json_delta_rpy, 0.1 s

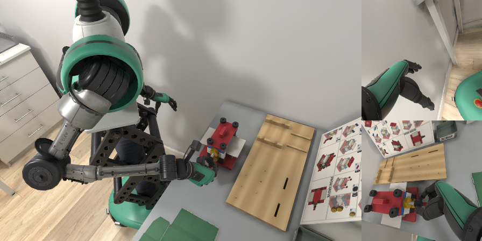R 274 -279 863, 41 73 -55, 57 -68 -47, 7, tips 17 30 124, 19 60 126, 7 45 63, -10 43 56, -22 42 51. L 185 246 666, 0 0 -100, -100 0 0, 96, tips 15 12 123, 21 -106 124, 4 -106 125, -13 -107 122, -28 -104 102. Base. Camera 126 -722 1579, 10 69 -72, 97 -24 -9

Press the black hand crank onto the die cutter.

{"right": {"rotation": {"roll": -0.1, "pitch": 1.0, "yaw": -0.6}, "grip": 0.00}}
